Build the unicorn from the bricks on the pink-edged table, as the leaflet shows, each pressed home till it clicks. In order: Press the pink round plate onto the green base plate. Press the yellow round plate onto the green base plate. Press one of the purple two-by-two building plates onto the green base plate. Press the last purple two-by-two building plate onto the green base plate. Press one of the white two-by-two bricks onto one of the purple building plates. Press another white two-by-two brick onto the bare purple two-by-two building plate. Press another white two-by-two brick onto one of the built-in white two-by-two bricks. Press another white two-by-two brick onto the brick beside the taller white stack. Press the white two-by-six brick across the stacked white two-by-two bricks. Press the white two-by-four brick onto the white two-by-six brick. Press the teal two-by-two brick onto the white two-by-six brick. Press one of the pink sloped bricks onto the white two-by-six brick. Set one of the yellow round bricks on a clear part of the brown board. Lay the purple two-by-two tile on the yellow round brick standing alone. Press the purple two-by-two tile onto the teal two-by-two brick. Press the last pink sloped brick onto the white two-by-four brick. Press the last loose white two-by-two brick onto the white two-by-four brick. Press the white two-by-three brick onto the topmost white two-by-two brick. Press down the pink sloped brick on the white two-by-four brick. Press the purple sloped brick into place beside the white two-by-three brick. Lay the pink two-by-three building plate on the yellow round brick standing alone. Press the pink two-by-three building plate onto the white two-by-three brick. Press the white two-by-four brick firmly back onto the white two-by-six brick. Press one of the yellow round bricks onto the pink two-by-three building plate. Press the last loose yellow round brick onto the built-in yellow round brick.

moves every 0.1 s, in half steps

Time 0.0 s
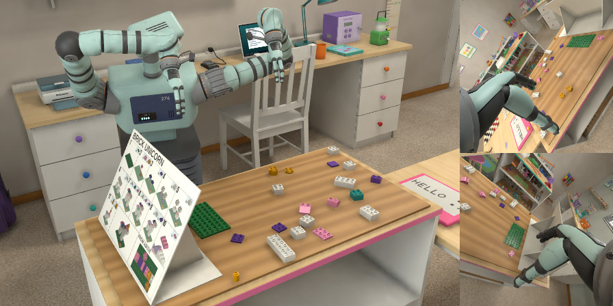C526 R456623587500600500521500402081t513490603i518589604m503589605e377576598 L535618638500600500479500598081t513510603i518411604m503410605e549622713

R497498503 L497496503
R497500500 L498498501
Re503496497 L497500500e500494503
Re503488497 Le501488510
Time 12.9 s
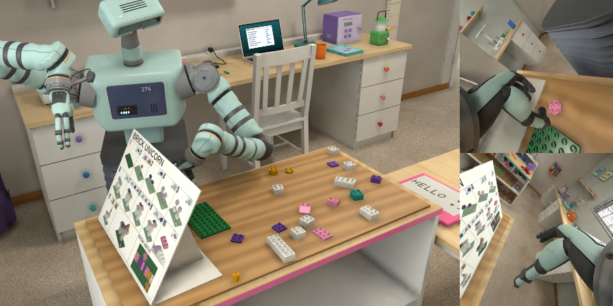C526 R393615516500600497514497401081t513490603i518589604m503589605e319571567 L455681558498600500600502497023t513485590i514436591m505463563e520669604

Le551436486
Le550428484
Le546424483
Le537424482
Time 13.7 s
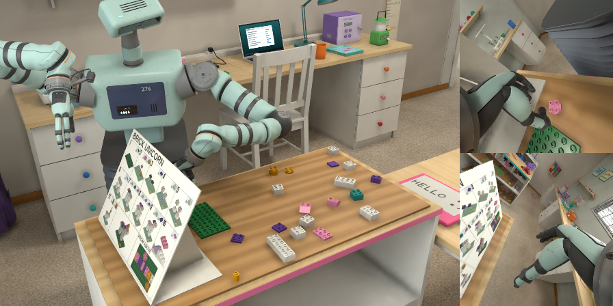C526 R393615516500600497514497401081t513490603i518589604m503589605e319571567 L455681558498600500600502497023t513486590i514436591m505463563e534647600

L501508502500498500500
L501520502500494500500
L501534502500486500500
L501546502500480500500
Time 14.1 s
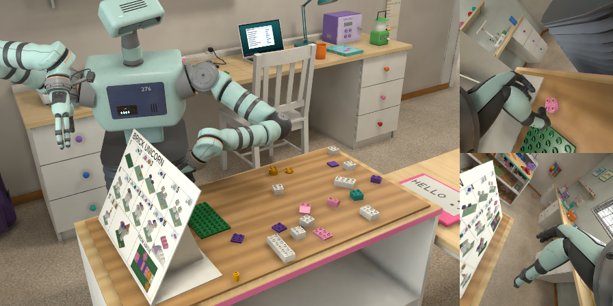C526 R393615516500600497514497401081t513490603i518589604m503589605e319571567 L455686558498600500600502502023t513486590i514436591m505463563e534650602

L501546502500486500500
L501538502500494500500
L500526503
L500514503
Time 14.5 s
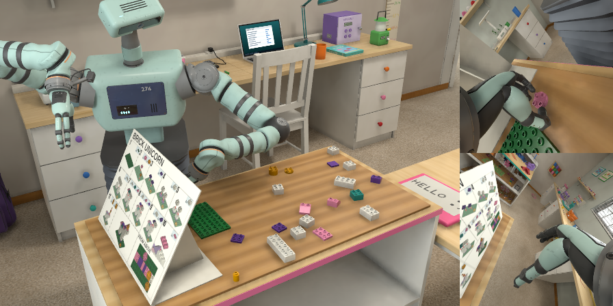C526 R393614516500600497514497401081t513490603i518589604m503589605e319571567 L455695558498600500600502509023t513486590i514436591m505463563e533655606

L498504501
hold
hold
Lt500498500i500502500
Lt501492500i501508500
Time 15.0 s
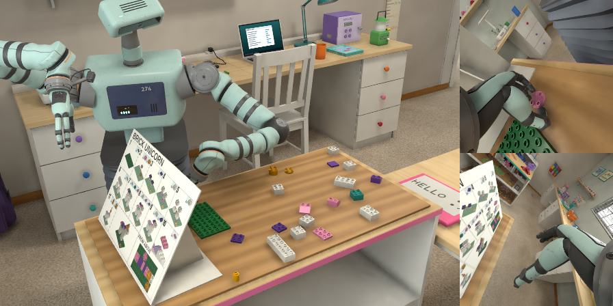C526 R393615516500600497514497401081t513490603i518589604m503589605e319571567 L455696558498600500600502509023t513486590i514436591m505463563e533656606

Li500504500
Lt500498499m500500498
Lt500502500i500502500m500500499
Lt500499500i500505500
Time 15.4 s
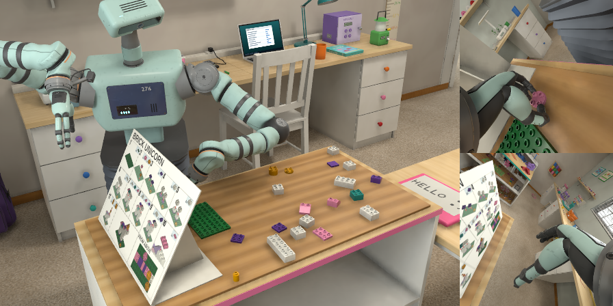C526 R393614516500600497514497401081t513490603i518589604m503589605e319571567 L455695558498600500600502509017t514481590i514440591m505463562e533656606

Lt501497500m500500501
L500494503t501496500i501505500
L500490503t501496500
L501486502t500500499i500501500
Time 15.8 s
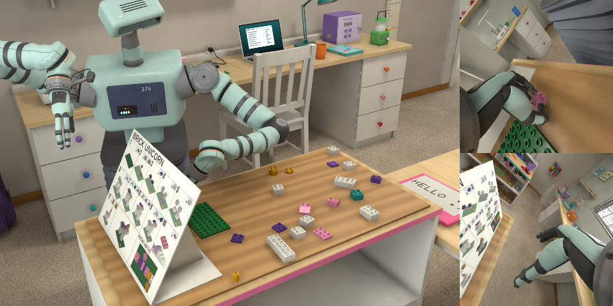C526 R393615516500600497514497401081t513490603i518589604m503589605e319571567 L455695558498600500600502509013t514480591i515444592m505463562e533655606

L500484503t500497498i501503498m500500498
L498484501i501504498m500500497
L498486501t500496499i501505498
Lm500500497
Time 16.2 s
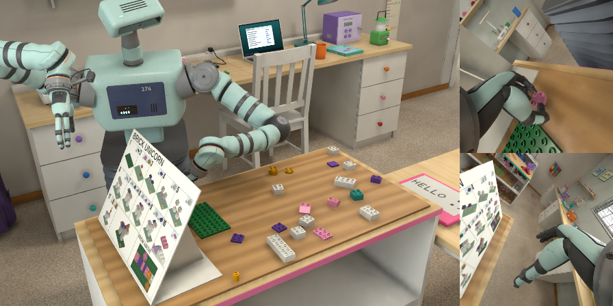C526 R393615516500600497514497401081t513490603i518589604m503589605e319571567 L455692558498600500600502509014t514479590i515442592m505463560e534654605

hold
hold
L501480502m500500497
L504464499
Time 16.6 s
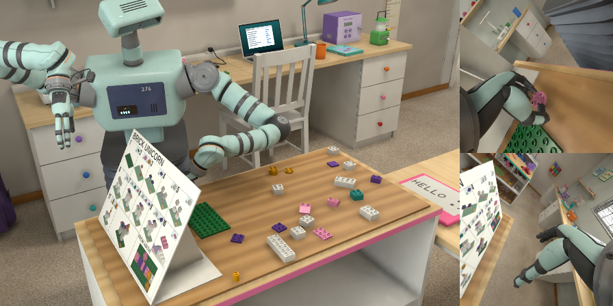C526 R393615516500600497514497401081t513490603i518589604m503589605e319571567 L456690558498600500600502509016t514480591i514441593m505463557e534652605

L523452484500510500500
L545450467500522500500m500499498
L567472452500532500500
L577496446500538503500
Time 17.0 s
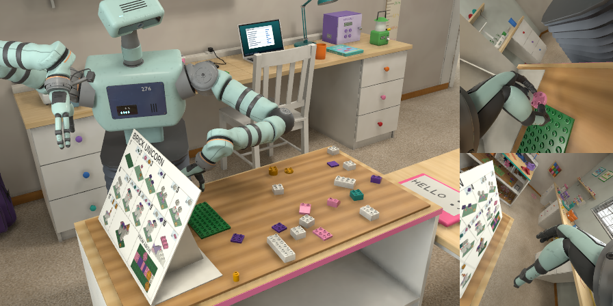C526 R393614516500600497514497401081t513490603i518589604m503589605e319571567 L465682551498600500600502494016t514481591i514441593m505462554e536645601

L573514450500534503500
L557522460500526500500
L533524477499514498500
L514520491
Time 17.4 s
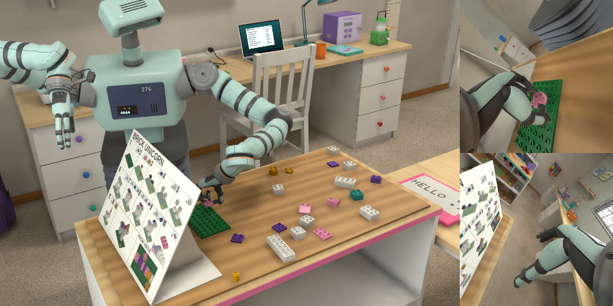C526 R393615516500600497514497401081t513490603i518589604m503589605e319571567 L477686542496600501597504475017t514481591i514441593m505462554e534644597

L503512500500502497500
hold
hold
hold
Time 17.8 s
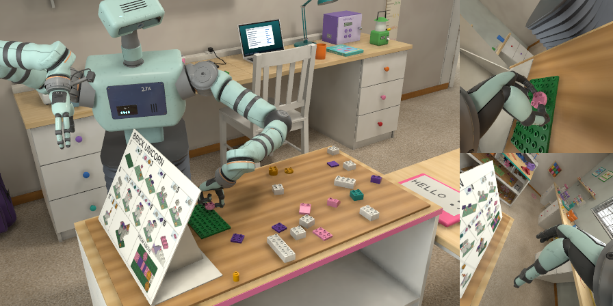C526 R393614516500600497514497401081t513490603i518589604m503589605e319571567 L478688542497600501596503474017t514481591i514441593m505462554e534645597

L501508502500502500500
L503520503500504500500
L500520503
L498514501
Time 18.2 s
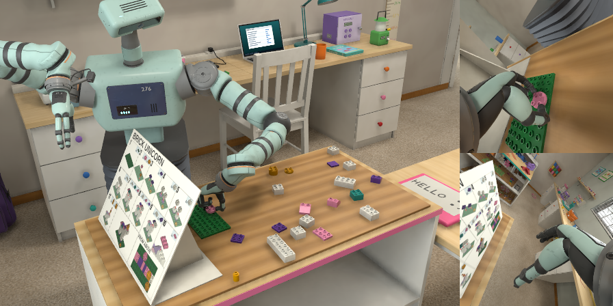C526 R393615516500600497514497401081t513490603i518589604m503589605e319571567 L478692542497600502596504472017t514481591i514441593m505462554e533647597

L498508501
L500504503
L501504502i500503499
hold
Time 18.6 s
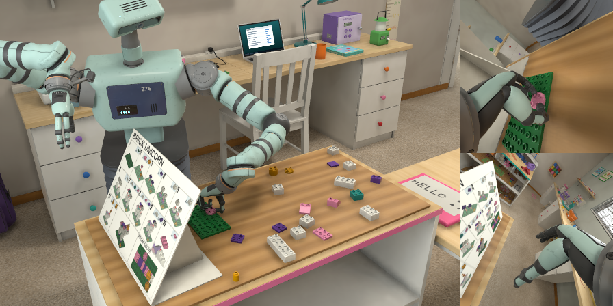C526 R393614516500600497514497401081t513490603i518589604m503589605e319571567 L478693542497600501596503472012t514479590i515446590m505462554e533648597

hold
Lt500497500i500503500
Li500503500
hold
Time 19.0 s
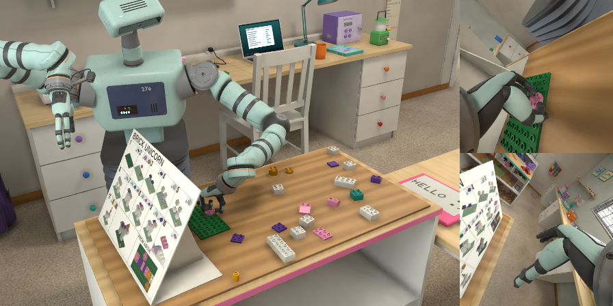C526 R393615516500600497514497401081t513490603i518589604m503589605e319571567 L478694542497600501596503472008t514476590i515449590m505462554e532648597

Lt500498500m500501501
L498502501t500496499i500503500
L498506501i500502500m500501500
L498502501t500501501i499497501m500500501
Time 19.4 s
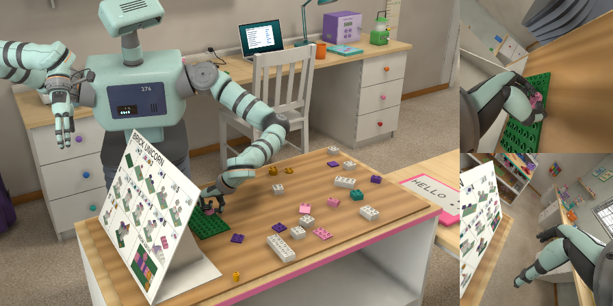C526 R393614516500600497514497401081t513490603i518589604m503589605e319571567 L478694542497600501596503472004t514474589i515451589m505463555e532648597

L498500501m500500505
Lt500508502i498488502m500500507
L500500503t499513502i498483502
Lt498512502i498485501m500500503
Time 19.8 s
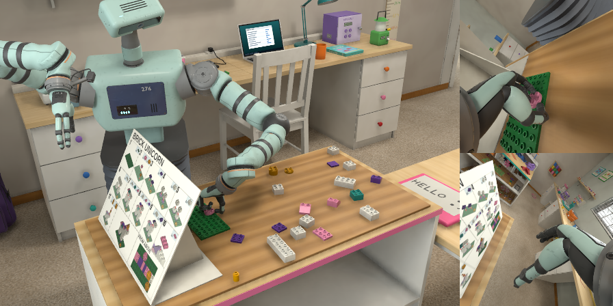C526 R393615516500600497514497401081t513490603i518589604m503589605e319571567 L478694542497600501596503472016t514481590i514441591m505463561e532648597

Lt498508500
Lm500500501
Lt500502500
L500498503t501501500i500500501
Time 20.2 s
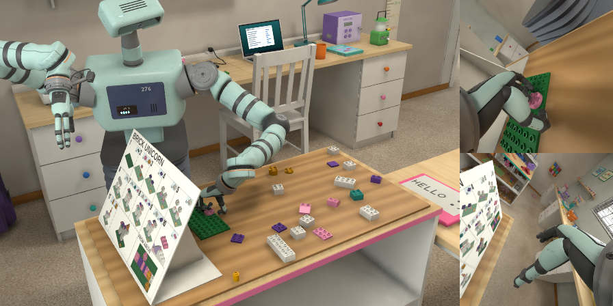C526 R393615516500600497514497401081t513490603i518589604m503589605e319571567 L478694542497600502596504472029t512489591i513431591m505463562e532648597

L498494501i500501500
L498488501i500501500
L500482503
L500474503
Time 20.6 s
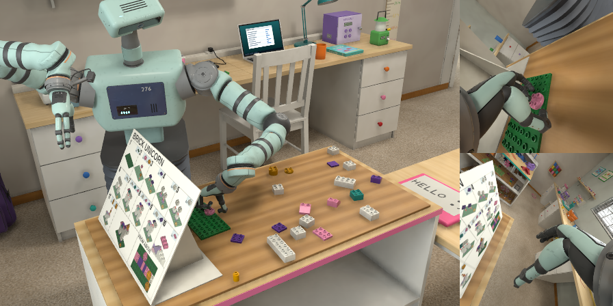C526 R393614516500600497514497401081t513490603i518589604m503589605e319571567 L478692542497600502596503472029t513489591i513432591m505463562e533647597

L498470501
L498474501
L498482501
L500490500
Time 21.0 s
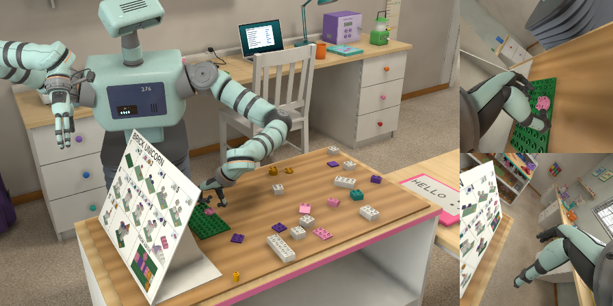C526 R393614516500600497514497401081t513490603i518589604m503589605e319571567 L478688542497600501596503472029t513489591i513432591m505463562e534644596

hold
L500496503
hold
hold
Lt512494503i500495502m500500505
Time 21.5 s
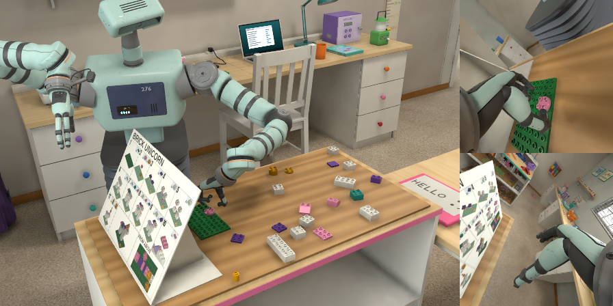C526 R393614516500600497514497401081t513490603i518589604m503589605e319571567 L478687542497600501596503472029t513489591i513432591m505463563e534644596

Lt533478501i502475504m498491526
Lt543460492i505460499m497455542
Lt534447478i508460491m498418524
Lt508445471i507474488m500418496
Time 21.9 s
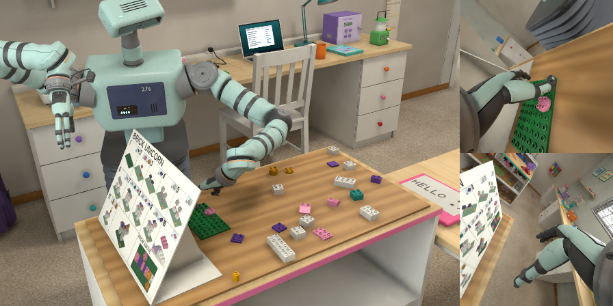C526 R393614516500600497514497401081t513490603i518589604m503589605e319571567 L478687542497600501596503472036t561445581i519389590m502404606e534644596

Lt494459475i505488492
Lt487477485m501489493
Lt491494498i498506507m500505504
Lt494510509i493531520m500539517
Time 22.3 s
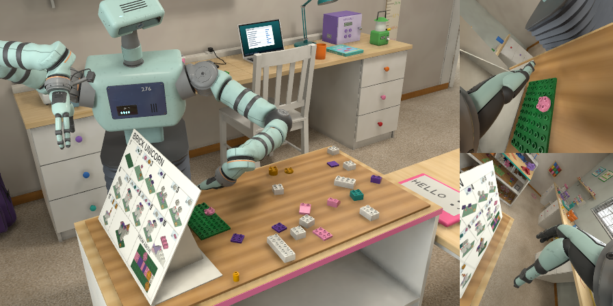C526 R393614516500600497514497401081t513490603i518589604m503589605e319571567 L478687542497600501596503472020t550415563i520386588m503381594e534644596

Lt489524512i492558523m500574499
Lt480535508i496563513m501574472
Lt473536498i500548501m502548460
Lt480527496m502516472
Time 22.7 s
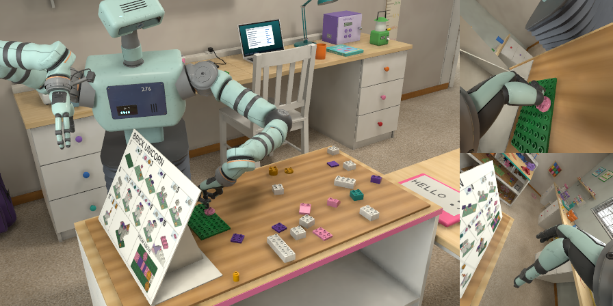C526 R393614516500600497514497401081t513490603i518589604m503589605e319571567 L478687542497600501596503472000t531447573i514450607m504460576e534644596

Lt489514495i500504499
Lt494506497i499500500m501501495
Lt495502497i499500500m500500496
L497496500499500498500t497502498i500501500
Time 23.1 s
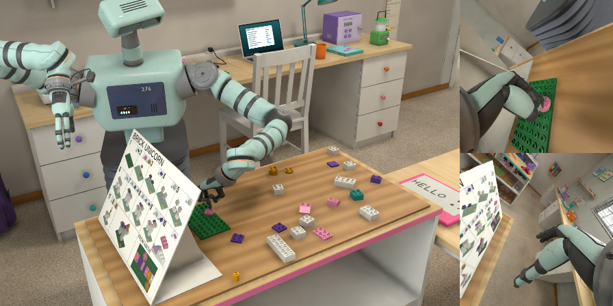C526 R393615516500600497514497401081t513490603i518589604m503589605e319571567 L478687542497600501596503472000t519462570i514459605m505463563e534644596

L496496495497500497500t498501499i500501500
L496496495497500497500t499501499
L497498497497500497500t499500498
L497504500
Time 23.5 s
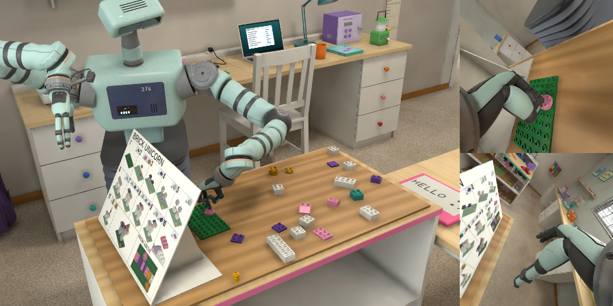C526 R393615516500600497514497401081t513490603i518589604m503589605e319571567 L478687540499600500596501472000t518463568i514460605m505463562e533644595

L498510501
L500516503
L501516502
L501516502
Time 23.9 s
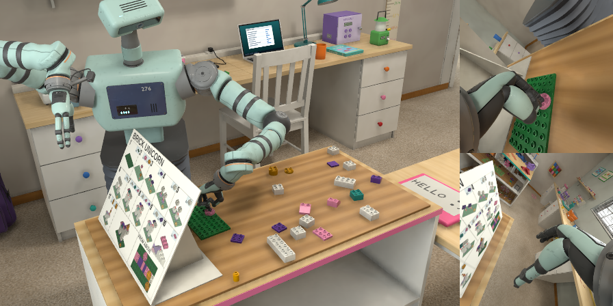C526 R393614516500600497514497401081t513490603i518589604m503589605e319571567 L478690540499600500596501472000t518463567i515461604m505463562e533646595

L501518502
L501518502
L504514502
L504502502
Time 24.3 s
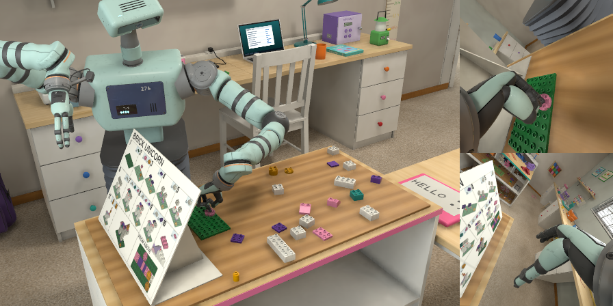C526 R393615516501600497514497401081t513490603i518589604m503589605e319571567 L477690540499600500596501472000t518463567i515463603m505463562e532646595

L504490502i499495502
L504476502
L500464503i499497501
L498468504i500499500
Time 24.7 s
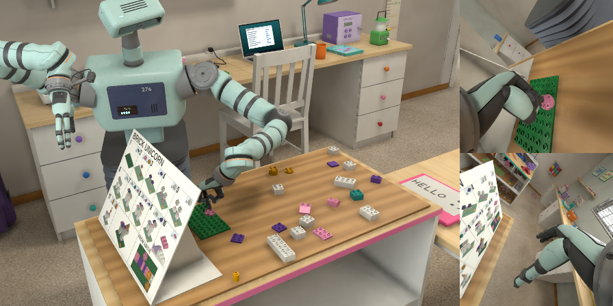C526 R393615516500600497514497401081t513490603i518589604m503589605e319571567 L478686540499600499596500472000t518463567i514459605m505463562e534644595

L498478504i500501500
L498488501
L500494500
hold
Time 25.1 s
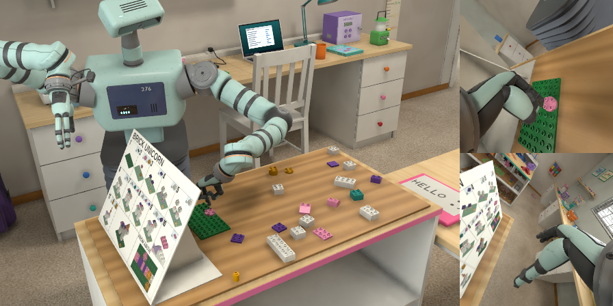C526 R393615516500600497514497401081t513490603i518589604m503589605e319571567 L478684540499600500596501472000t518463567i514460605m505463562e534642595

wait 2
Lt500500507i499493502
Lt499506523i498477503
Lt496526535i498464502
Lt496545528i500465499
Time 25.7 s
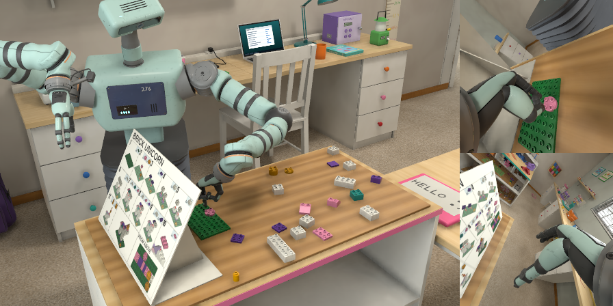C526 R393614516500600497514497401081t513490603i518589604m503589605e319571567 L478684540499600500596501472004t516469590i513441608m505463562e534642595

Lt496541514i500470496
Lt499523502
Lt500510499
Lt500504499
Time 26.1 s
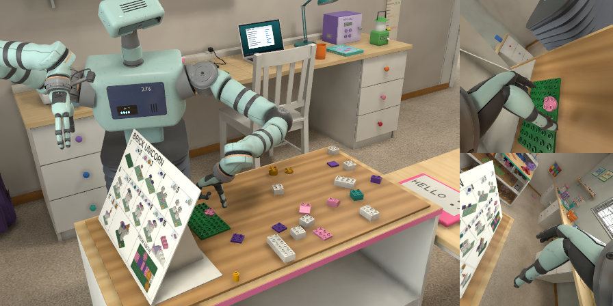C526 R393614516500600497514497401081t513490603i518589604m503589605e319571567 L478684540499600500596501472058t513509604i513413605m505463562e534642595

hold
L500496503t500494501i500503501e496506498
L508488509502498499500t500491498i500508498e502502506
L520482520500494500500t500487494i500512493
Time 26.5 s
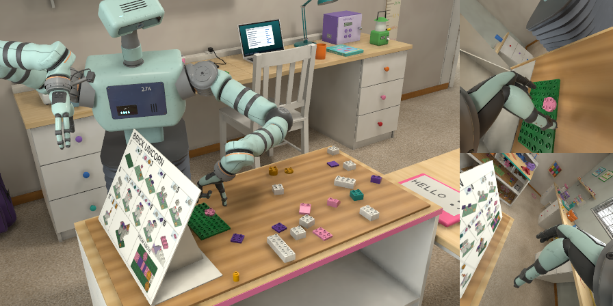C526 R393615516500600497514497401081t513490603i518589604m503589605e319571567 L479683541500600500596500473048t513502604i513420605m505463562e534642596

L540480542500484500500t500487487i500511488
L560480559500472500500t500489488i500510488
L571482569500466500500t500490492i501509493
L575486573501462502500t499497500i500503500
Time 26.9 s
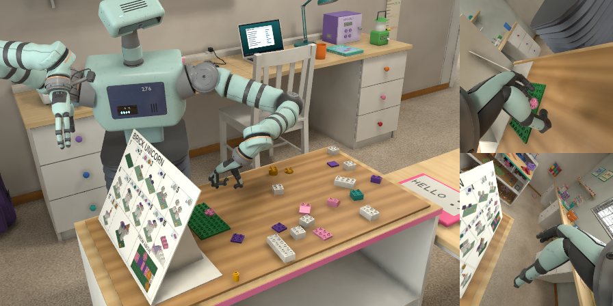C526 R393614516500600497514497401081t513490603i518589604m503589605e319571567 L493679554500600499600500495027t513488591i513433592m505463562e545636613

L576490572501458502500t500500499i500499499
L574494569501456502500t500498499i500502499
L561494561503460500500t500492497i501509496m500500499
Re503500497 L551496551503466500500t500498499i500502499m500500501e500408565
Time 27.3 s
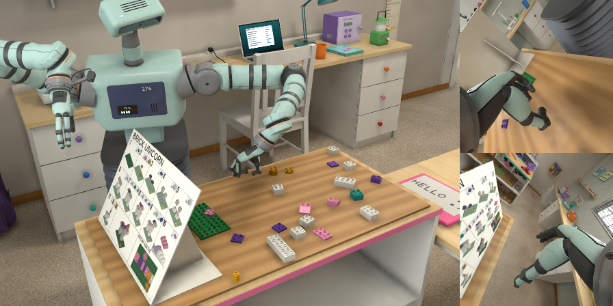C526 R393614516500600497514497401081t513490603i518589604m503589605e319571567 L508678568499600499596501526021t513484590i514438590m505463562e551619638

L547498547503470500500t500496499i500504499m500500499e494430558
Re502500499 L551500554501466502500t500502500i499498501m500500501e491498583
Re502502499 L562500565500460500500e484544615
L575500573502454499500i500498501
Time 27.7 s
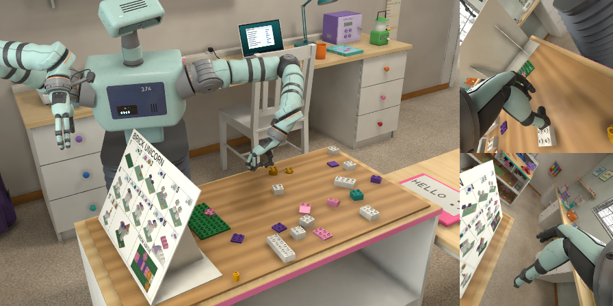C526 R393615516500600497514497401081t513490603i518589604m503589605e319570567 L520678580498600499585502552022t513485590i513437591m505463563e548616657

L576500575502454499500
L576502575502458499500
L575502573503460500500
L568504568503466500500
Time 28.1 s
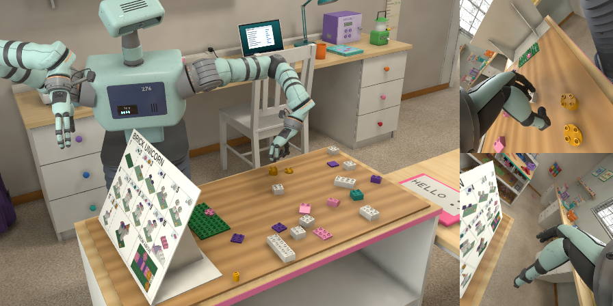C526 R393614516500600497514497401081t513490603i518589604m503589605e319570567 L537678595498600498565502576023t513485590i514436592m505463563e540621680

L557508559502474499500
L540510542502482499500e476524531
L522512526e486526514
L509508514e494516505
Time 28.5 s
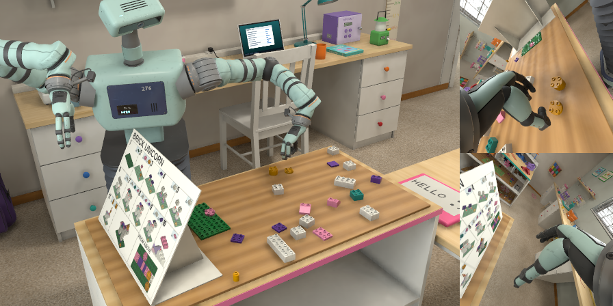C526 R393614516500600497514497401081t513490603i518589604m503589605e319570567 L545681603499600499557502582023t513485590i514436592m505463563e534626688

L501502504502498499500
hold
L497496503500500500500
L497496503
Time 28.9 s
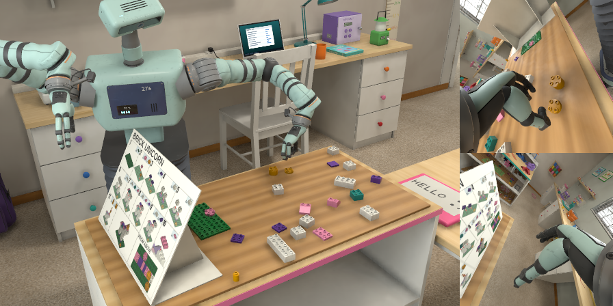C526 R393614516500600497514497401081t513490603i518589604m503589605e319570567 L545681603499600499556501583023t513485590i514436592m505463563e533626688

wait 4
L497496500
hold
hold
L497512503
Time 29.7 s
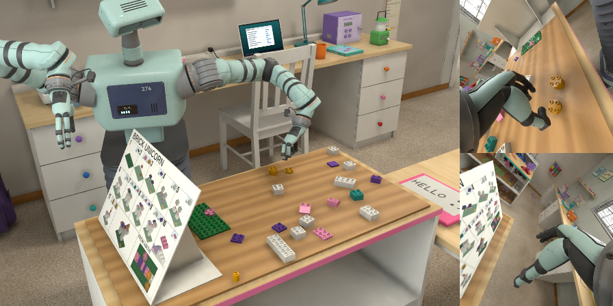C526 R393614516500600497514497401081t513490603i518589604m503589605e319570567 L545681603499600499556501583023t513485590i514436592m505463563e534627688

L497532503
L497548503
L498556504500502500500
L497544503
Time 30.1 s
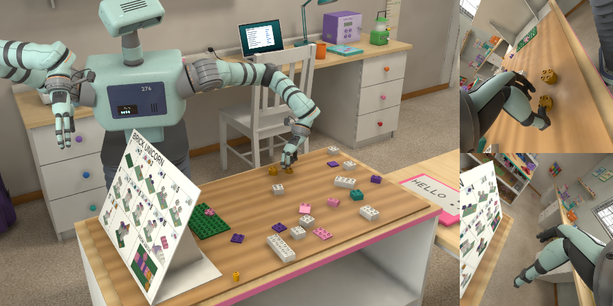C526 R393614516500600497514497401081t513490603i518589604m503589605e319570567 L545692603499600499557502582023t513485590i514436592m505463563e533633687

L497524503
L497508503
L498500501
hold
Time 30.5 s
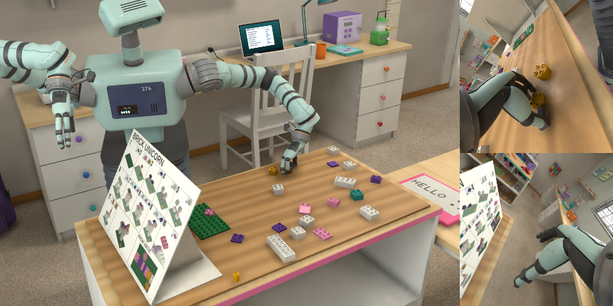C526 R393614516500600497514497401081t513490603i518589604m503589605e319570567 L545696604499600499557502582023t513485590i514436592m505463563e533635686

Lt500498500i500503500
Lt501492500i501508500
Lt501492501i500504500
Lt500498500i500502499m500500498
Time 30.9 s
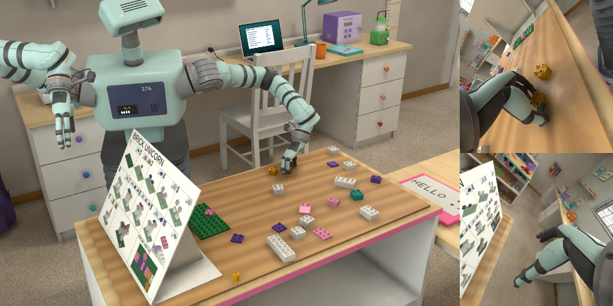C526 R393614516500600497514497401081t513490603i518589604m503589605e319570567 L545695603499600499557501582015t514480591i514441592m505463563e533635686

Lt500502500i500502500m500500499
Lt500499500i500505500
Lt501497500m500500501
L498494501t501496500i501505500
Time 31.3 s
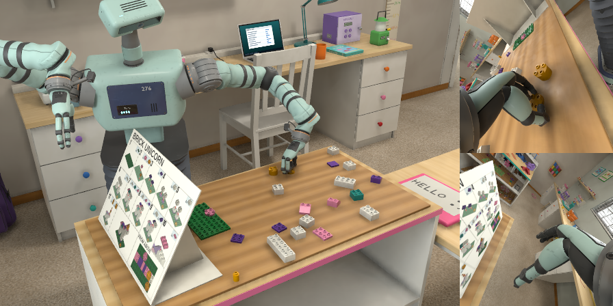C526 R393614516500600497514497401081t513490603i518589604m503589605e319570567 L545695603499600499557501582014t514480591i514444592m505463562e533635686

L498488501t500498500i500501500
L498484501t500498499i501503499m500500499
L497484503t500496498i501504498m500500497
L497484503
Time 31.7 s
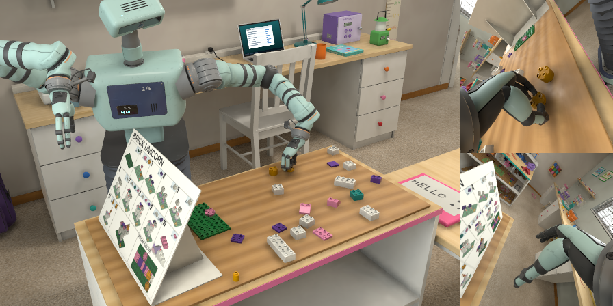C526 R393614516500600497514497401081t513490603i518589604m503589605e319570567 L545693604499600499557501582013t514479591i515445592m505463561e533633687

L498486501i500505498m500500497
Lm500500497
hold
L498496501m500500497
